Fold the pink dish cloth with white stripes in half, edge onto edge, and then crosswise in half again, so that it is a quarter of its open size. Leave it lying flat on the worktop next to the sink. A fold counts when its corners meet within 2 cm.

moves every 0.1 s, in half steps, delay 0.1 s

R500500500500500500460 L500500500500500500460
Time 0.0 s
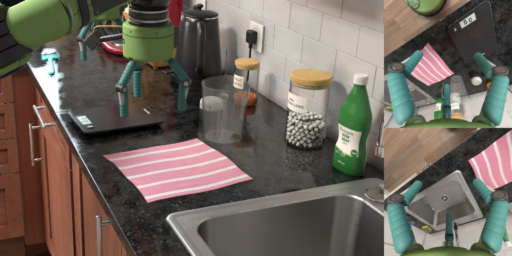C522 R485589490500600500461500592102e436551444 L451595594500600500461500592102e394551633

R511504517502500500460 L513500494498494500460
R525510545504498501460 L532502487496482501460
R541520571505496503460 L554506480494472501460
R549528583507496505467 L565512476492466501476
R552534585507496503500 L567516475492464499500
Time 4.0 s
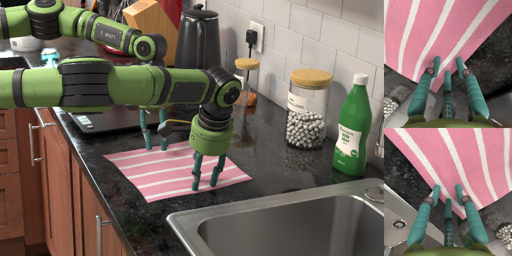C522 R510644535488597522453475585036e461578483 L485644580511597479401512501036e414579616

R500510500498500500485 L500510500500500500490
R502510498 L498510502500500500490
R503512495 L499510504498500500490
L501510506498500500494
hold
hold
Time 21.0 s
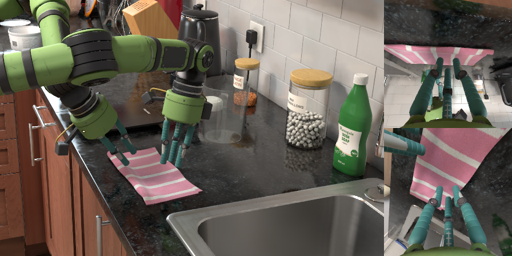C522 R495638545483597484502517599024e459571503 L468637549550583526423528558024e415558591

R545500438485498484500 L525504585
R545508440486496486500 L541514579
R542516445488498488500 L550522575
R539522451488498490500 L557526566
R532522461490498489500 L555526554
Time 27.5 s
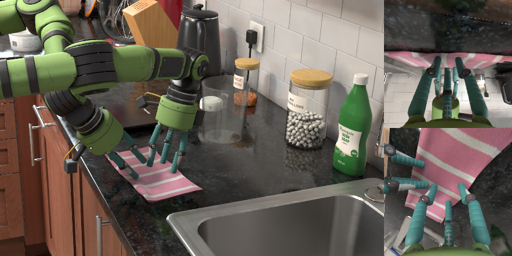C522 R489644554477596487501513599043e459577508 L473643545555578530424531557029e418569587

R509512503500500500490 L500510500500500502495
R506512501500500500490
R504510499498500502490
hold
hold
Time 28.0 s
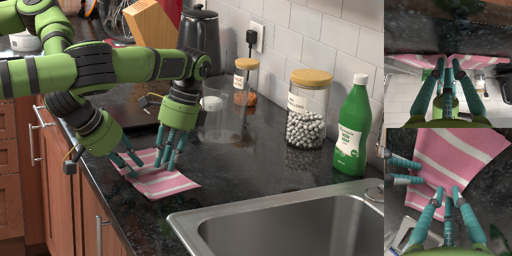C522 R490644554477596487501513599022e458578510 L473644545555578530424531557020e418569587

R502510498500500500500
hold
hold
hold
hold
R502510500498500500490 L502510502500500502490
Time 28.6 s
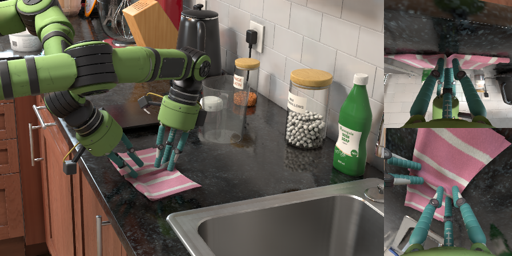C522 R490644554477596487501513599021e458578509 L473644545555578530424531557020e418569587

R504510501498500500490 L500512500500500502490
R509510503498500502491 L498514498500500502490
R508508501500500502494 L498510498500500500494
R506508501500500500495 L498510498498500502494
hold
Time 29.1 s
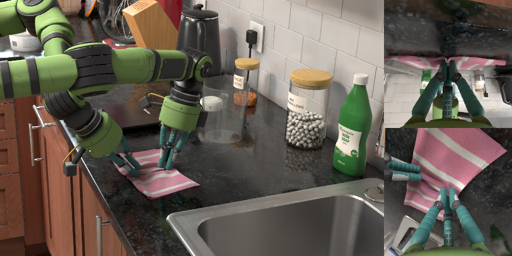C522 R490645554476596487501514599007e458579511 L473644545555578530424532557005e418570586

hold
hold
hold
L497508496500502502490
R506488499495500497500 L497488494496502501500
R505452495487500492500 L499452492487502496500
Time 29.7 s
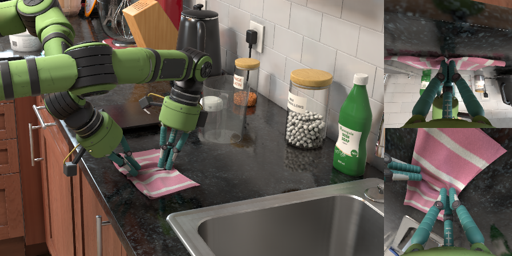C522 R490645554476596487501514599007e458579511 L473644545555578530424532557005e419570587

R507416491480500487500 L502416488476502492500
R504394487475500484500 L501398482472502488500
R503396479471500482500 L500402476469500485500
R506412475469500481500 L504416471467500483500
R511430468467500481500 L509432464465502483500
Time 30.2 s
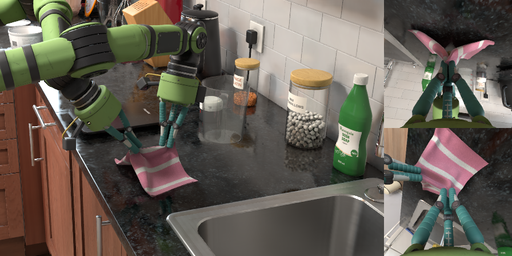C522 R491628552484595472503529596006e455570514 L474628543561577518427546551004e416561594

R513442464465500481500 L510444460465502483500
R512450458465500481500 L509452454465502483500
R511456454465500481500 L508460450465500483500
R512464450467500481500 L510468446465500483500
R516476449469500483500 L510480446469500483500
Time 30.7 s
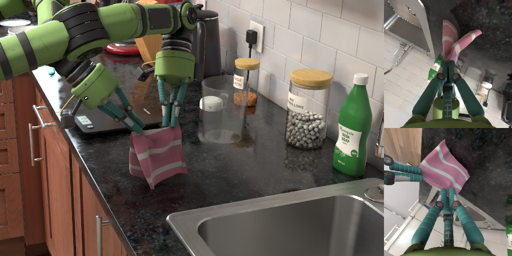C522 R493616544496587450508550586006e452563517 L476616535570571500434565538004e414559600

R514486457476500486500 L507488456476502488500
L504496473487502492500
L500498488
hold
hold
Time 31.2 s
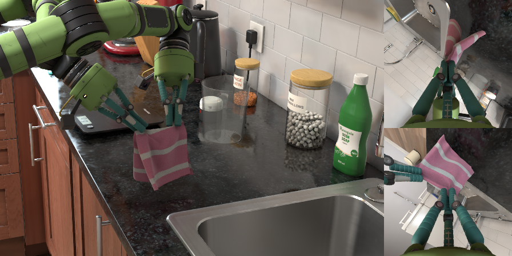C522 R495612535504576435514564576006e452561516 L478612526577562488441577525004e415562599

hold
hold
hold
hold
hold
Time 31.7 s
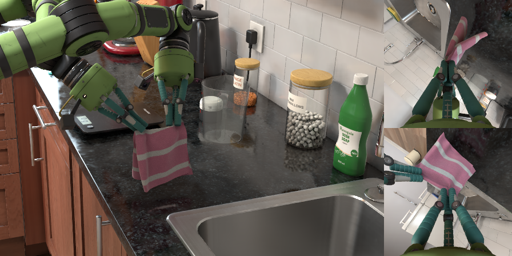C522 R495612535504576435514564576006e452561516 L478612526577562487442577525004e415562599

hold
hold
hold
hold
hold
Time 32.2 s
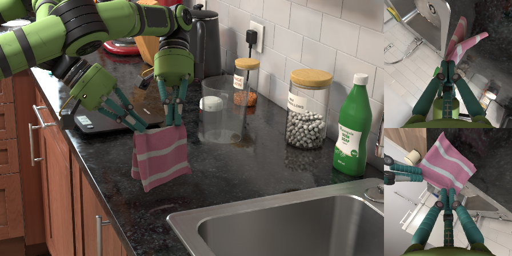C522 R495612535504576435514564576006e452561516 L478612526577562487442577525004e415562599

hold
hold
hold
hold
hold
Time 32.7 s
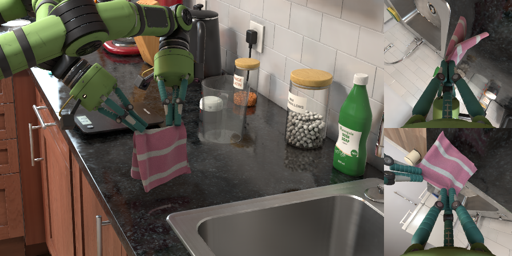C522 R495612535504576435514564576006e452561516 L478612526577562487442577525004e415562599

hold
hold
hold
hold
hold
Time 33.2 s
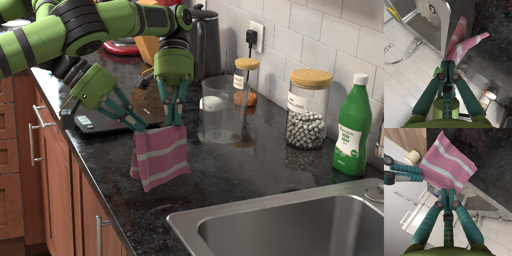C522 R495612535504576435514564576006e452561516 L478612526577562487442577525004e415562599

hold
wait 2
R502504502491500495500 L496508499491500497500
R500512502482500491500 L496516501483500493500
R497522507476498488500 L495526505476500488500
R496528513476498486500 L494532511474502486500
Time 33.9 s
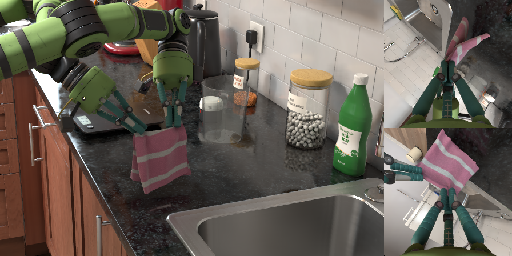C522 R495614535506571430516568571006e452562518 L478614526579559484444581520004e416564601

R488536528477498485500 L486538524476502488500
R478538544480500487500e474546569 L476540540478500489500
R467532560487500492500e462540581 L466532556
R462520571495500497500e455534576 L460522569
R461512575507500503500e455528566 L459514573505502503500e467488564
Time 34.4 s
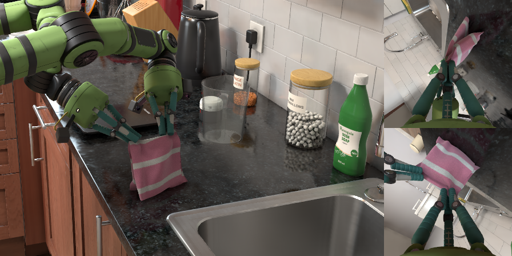C522 R490621544512559420522577560006e447571531 L474622534584549475451587506004e415574613

R462510569513500506500e460524553 L460512569513502506500
R475506546 L474506544
R491504522507498503500 L487504520
R501500504
L500500498502500502500
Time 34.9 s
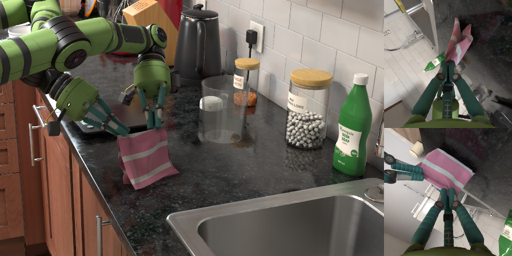C522 R484623555510564424520574564006e439576541 L467623546582552477449585511004e409572624

L500500498
hold
R501500504502500500500 L498502502502500502500
R491512520513500506500 L491510520511500506500
R480524540524500512500e504510501 L480522540524498512500
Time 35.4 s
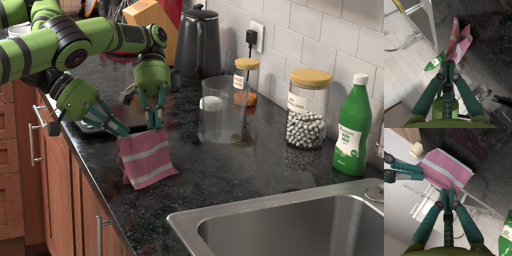C522 R484623555510565424519573565006e439575541 L467624546582553478449585513004e409571624

R472536555533500517500e504514499 L470532557533498517500
R467542562535500519500e502518500 L465542564538500521500
R469548561538500521500 L465548562538500522500
R470552557538500521500 L469552559538500522500
R475554550537500519500 L472554553538500521500
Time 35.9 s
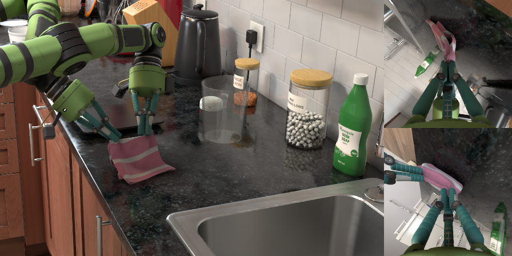C522 R478631567501581441511559580006e440578542 L461631557575566492439573530004e407565625

R478554544535500517500 L474552544535500519500
R480548540531500515500 L478548538531500517500
R485542533526502514500 L483542531526500514500
R489526522518500509500 L489528520518500509500e509496480
L495514509
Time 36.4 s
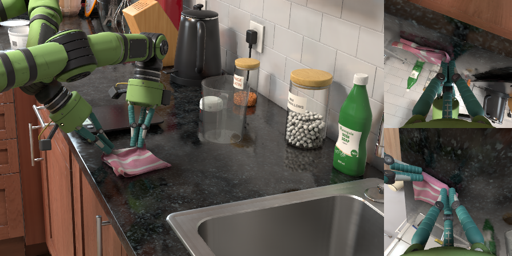C522 R472643577488593464504536593006e443581538 L456643568565575511430553548004e408564621

L498504502
hold
hold
R502504502500500500518 L500500500500500502520
L500500500
hold
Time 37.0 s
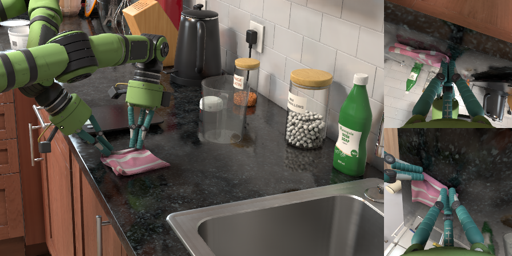C522 R472643578487593466504534594006e444581537 L455644569564576513429551549004e409564620

hold
hold
hold
Re505512493
hold
